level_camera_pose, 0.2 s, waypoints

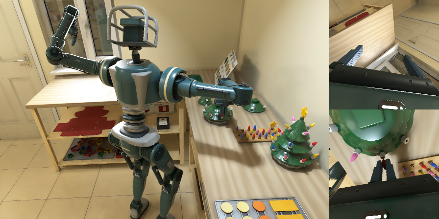R 335 737 1164, 3 100 0, 100 -3 5, 11. L -663 297 1490, -51 77 39, -66 -64 40, 110. Base. Camera 835, -2 51 86, 100 5 0
R584684541503600500600497505011 L334574623449577539434436540110 B500500500

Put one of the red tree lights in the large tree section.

R584686542503600500600497505008
